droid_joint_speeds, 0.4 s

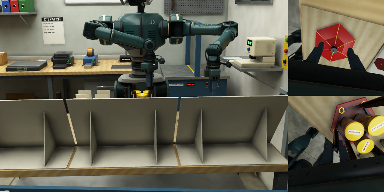R joints 95 8 -105 102 -88 75 34, 359 42 192, 0 1 -100, 87 -50 -1, 15. L joints 94 65 -108 99 -91 75 -57, 450 358 171, 0 0 -100, 100 -1 0, 62. Torso joints 499. Base. Camera 2002 -12 597, -96 1 -28, 2 100 -1

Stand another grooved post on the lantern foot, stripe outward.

[-0.02, 0.00, -0.02, -0.01, -0.02, -0.02, 0.00, 1.00, 0.00, 0.00, 0.00, 0.00, 0.00, 0.00, 0.00, 0.43, 0.000, 0.000, 0.000, 0.000]
